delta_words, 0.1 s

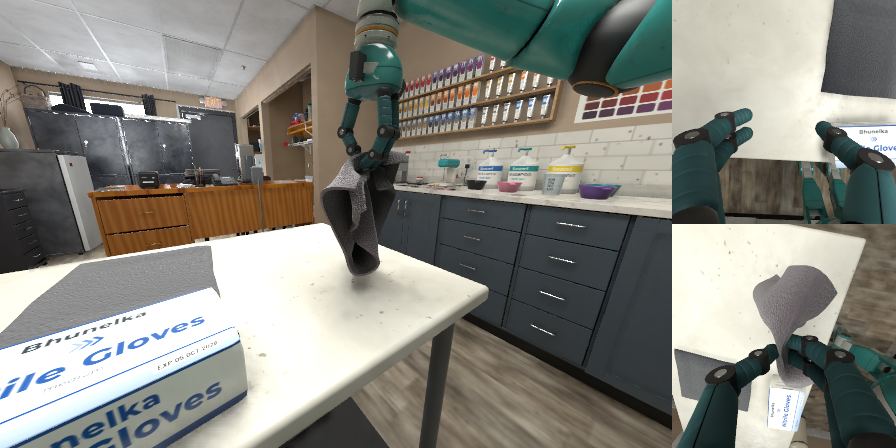R 46 -13 376, -7 100 5, 73 8 -67, 5, tips 0 -13 145, 12 8 147, -12 10 147. L -461 -38 65, -17 95 24, 82 0 57, 70, tips 0 44 146, 12 -42 147, -12 -43 147. Head -34 14. Camera 1064, 0 25 97, 100 0 0

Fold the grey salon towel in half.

R up 1 tipaway 0 close 5t500516493i500487494m500487494 L right 0 close 1t500500500i500500500m500500500
